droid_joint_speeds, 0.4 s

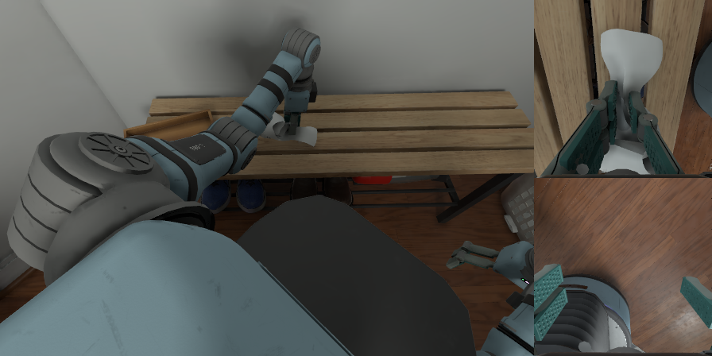R joints 32 0 83 0 -115 0, 454 -212 490, 0 0 -100, 0 -100 0, 120. L joints 40 19 74 15 -114 -51, 475 336 526, 0 0 -100, -71 -71 0, 12. Torso joints 13. Camera 82 47 1079, 36 35 -86, 69 -72 -1

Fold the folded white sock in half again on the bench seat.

[0.00, 0.00, 0.00, 0.00, 0.00, 0.00, 0.00, -0.19, 0.20, 0.11, 0.21, 0.07, -0.01, 0.95, 0.000]
